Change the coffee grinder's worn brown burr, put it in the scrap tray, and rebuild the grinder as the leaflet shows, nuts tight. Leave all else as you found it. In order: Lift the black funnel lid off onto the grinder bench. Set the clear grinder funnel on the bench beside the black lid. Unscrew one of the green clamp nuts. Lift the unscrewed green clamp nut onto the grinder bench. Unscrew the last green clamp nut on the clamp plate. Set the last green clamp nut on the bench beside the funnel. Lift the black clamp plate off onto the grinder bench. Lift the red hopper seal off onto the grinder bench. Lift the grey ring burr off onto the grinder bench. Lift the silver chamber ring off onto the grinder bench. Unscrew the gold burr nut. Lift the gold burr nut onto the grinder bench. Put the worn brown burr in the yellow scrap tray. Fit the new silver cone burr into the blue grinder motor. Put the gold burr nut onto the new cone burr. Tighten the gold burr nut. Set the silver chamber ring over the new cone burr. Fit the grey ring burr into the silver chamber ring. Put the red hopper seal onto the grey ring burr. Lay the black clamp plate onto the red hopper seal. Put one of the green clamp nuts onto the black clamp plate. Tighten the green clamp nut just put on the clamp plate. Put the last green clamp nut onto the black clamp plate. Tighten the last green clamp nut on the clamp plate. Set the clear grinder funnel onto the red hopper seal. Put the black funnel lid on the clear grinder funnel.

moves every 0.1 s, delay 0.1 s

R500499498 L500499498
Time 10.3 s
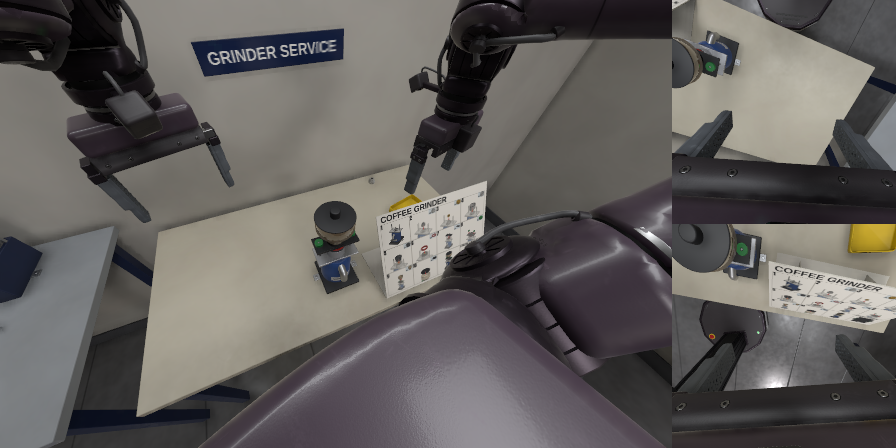C550 R548574342500600500579500562110e593498281 L445559312500600500421500438110e445480225

B502496496
B506487485
L501500500 B512475472
B517465460
B520457451
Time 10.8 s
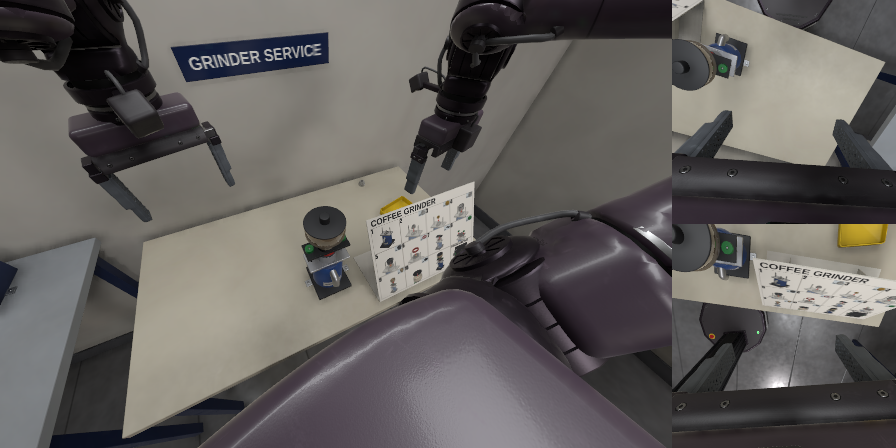C550 R548573342501600500579499562110e593498283 L446559312501600500421501438110e446481225

B521453447
B521453448
B519457452
B515465460
B510476473
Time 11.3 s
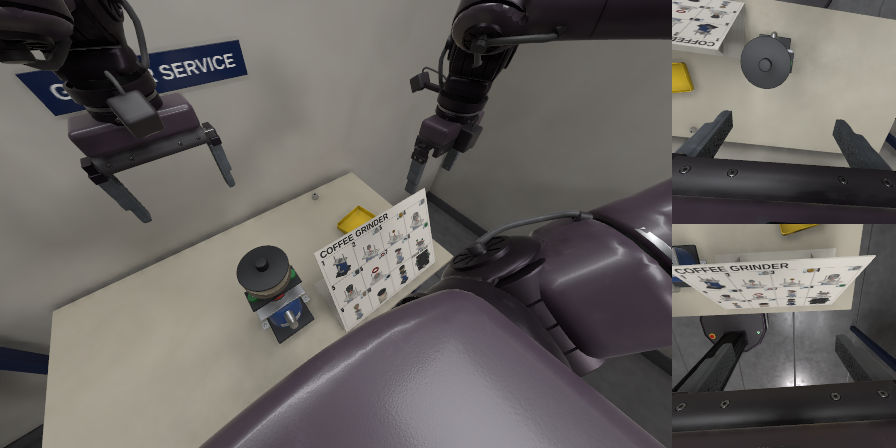C551 R548575341500600499579501562110e591498278 L445559311500600499421499438110e444480220

B505489487
hold
hold
hold
hold
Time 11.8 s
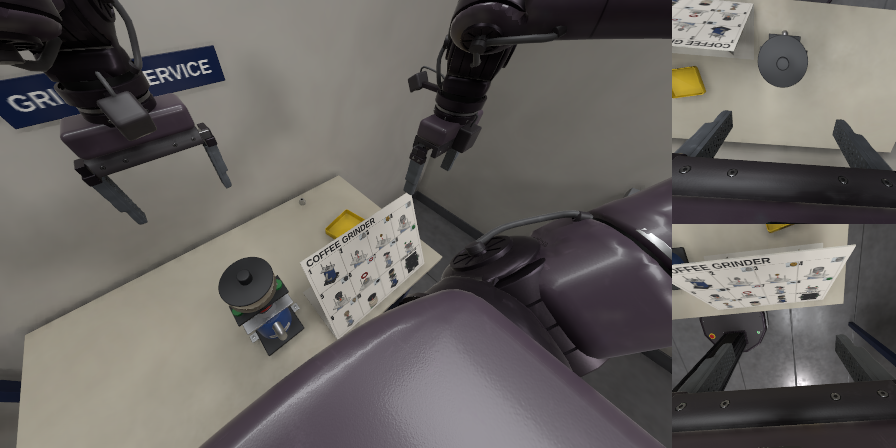C550 R548573341500600500579500562110e594498281 L445559311500600500422500438110e446480224

hold
hold
hold
hold
hold
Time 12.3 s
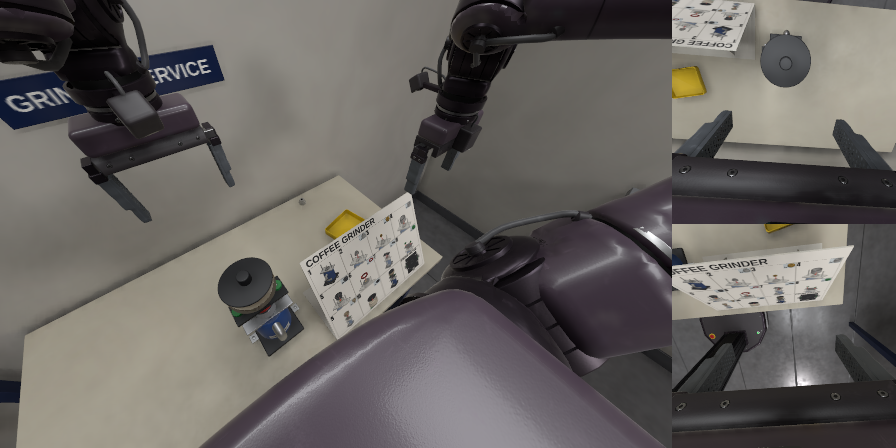C551 R548574341500600500579500562110e593498280 L445559311500600499421499438110e445480224

L500506496500482500500
L503513496500462500500
L505517496500453500500e475509512
L504518495500449500500e465515518
L503518494500447500500e467517517
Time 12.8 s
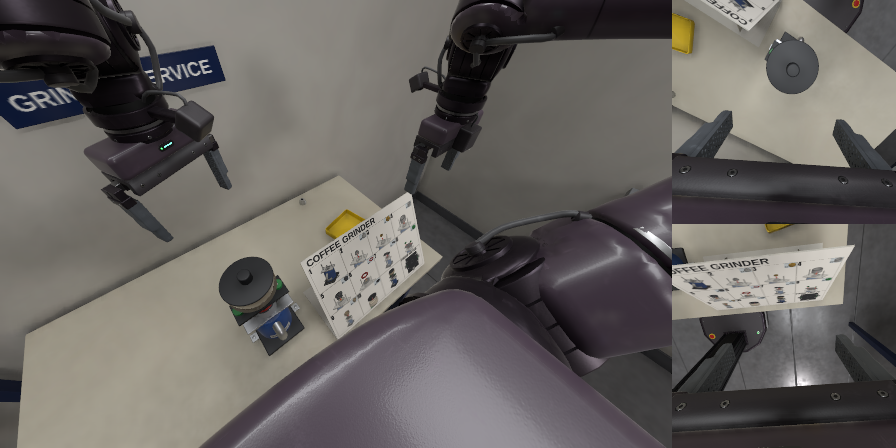C550 R548574342500600500579500562110e593498281 L447565310500600500467500406110e439482227

L502518493500446500500
L502518493500447501500
L503518494500447501460
L504518495500447500460
L503518494500447500460
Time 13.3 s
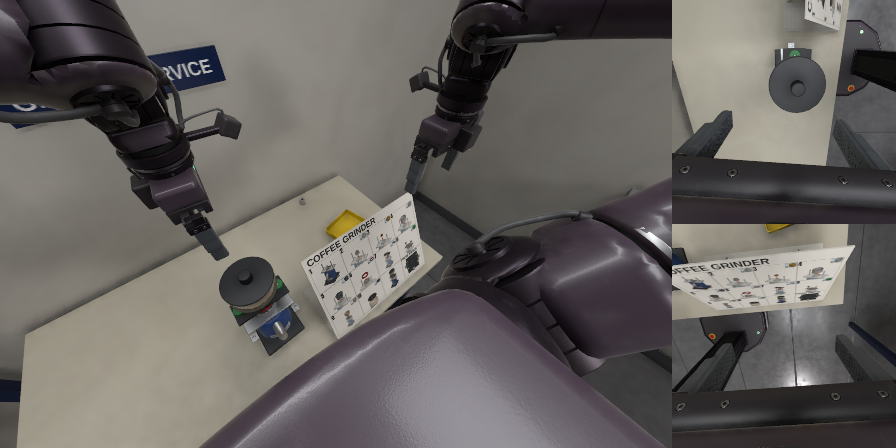C550 R548574342500600500579500562110e594498281 L448575308500600500563500422110e425491234

L502518493500446500500
L502518494500446500500
L502518494500447500460e491512508
L503519494500447500466e494509506
L504518494500447500500e492513508
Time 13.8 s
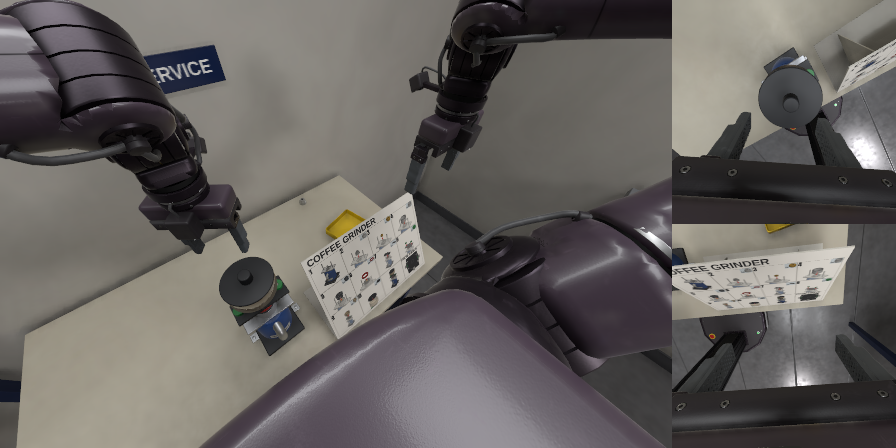C550 R548574341500600500579500562110e594498280 L450586305500600500599500513063e416500239

L503518494500446501500e494511507
L502519495500446501500e495511507
L503519495500447500500e492515509
L502516496501452500500e495510506
L501514496501458500500e499506504
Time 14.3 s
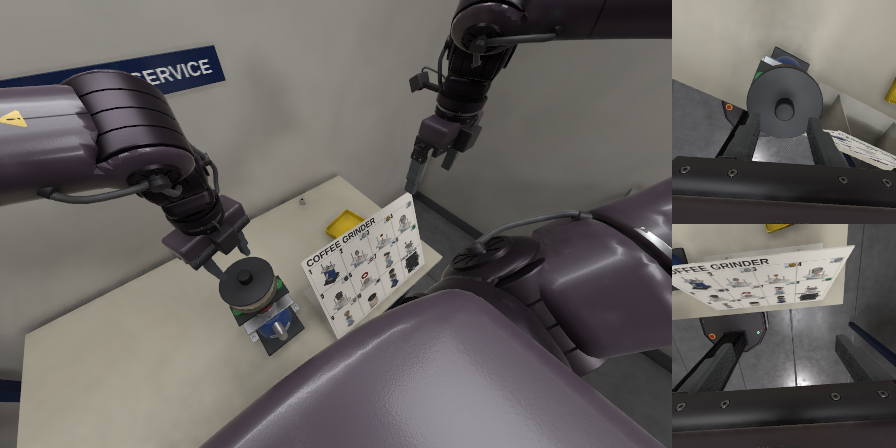C550 R548574342500600500579500562110e594498280 L452596304500600500542500591050e411507243

L502510496500470500500
L501505497500482500500
L500501498500492500500
L500500498500497500500
hold
